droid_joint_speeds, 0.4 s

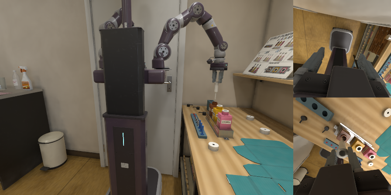R joints 77 21 25 98 1 36 -32, 147 -564 286, 1 0 -100, -71 -71 0, 32. L joints -36 4 30 117 0 28 36, 293 19 300, 0 0 -100, 0 -100 0, 94. Torso joints 832. Base. Camera -862 -266 394, 96 19 -23, 19 -98 -1

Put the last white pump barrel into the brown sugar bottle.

[0.06, -0.02, 0.02, 0.03, 0.01, -0.03, -0.08, 0.78, 0.00, 0.00, 0.00, 0.01, 0.00, 0.00, 0.00, 0.00, 0.000, 0.000, 0.000, 0.000]
